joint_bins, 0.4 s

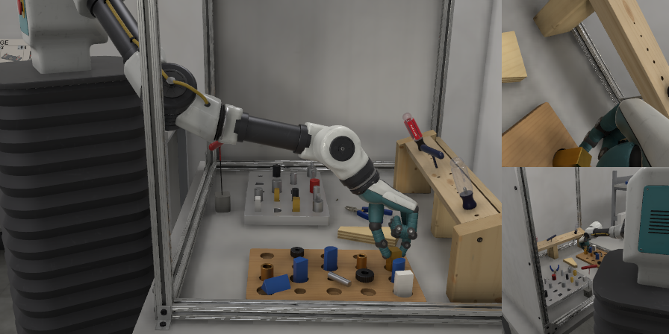R joints 11 44 57 32 -38 -5, 412 -670 832, -8 -26 -96, 96 -28 0, 5, tips 15 33 124, 16 62 125, 6 44 70, -10 40 62, -21 39 56. Torso joints 439. Base. Camera -254 -1406 1315, 43 84 -32, 89 -46 -1

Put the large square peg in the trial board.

125 131 134 128 125 132 0 128 128 128 128 128 128 128 128 126 128 129 126 128 128 126 128 128 128 128
